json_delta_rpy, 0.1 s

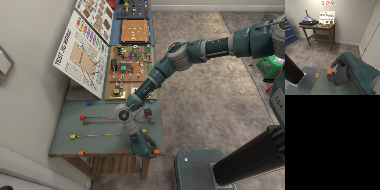R 408 -17 806, -60 0 -80, 0 100 0, 11, tips 15 29 124, 16 65 125, 6 44 74, -10 41 66, -22 40 59. Base. Camera 478 207 1550, -3 -57 -82, -100 3 1

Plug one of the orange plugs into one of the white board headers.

{"arm": {"position": {"x": 0.4, "y": 0.1, "z": -2.0}, "grip": 0.12}}
